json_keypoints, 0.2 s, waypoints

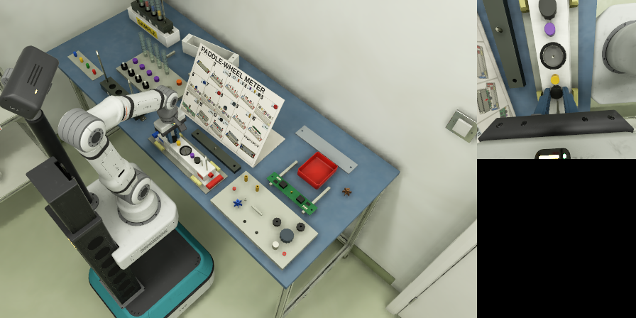R 303 62 44, 0 -1 -100, -100 0 0, 23. Base. Camera -207 -819 1356, 39 40 -83, 72 -69 0
{"arm": {"points": [302.6, 63.0, 164.4, 324.7, 62.4, 44.5, 281.3, 62.3, 44.3]}, "base": [0.0, 0.0, 0.000]}

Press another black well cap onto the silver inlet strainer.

{"arm": {"points": [302.6, 63.0, 164.2, 332.2, 62.4, 44.3, 273.8, 62.4, 44.1]}}
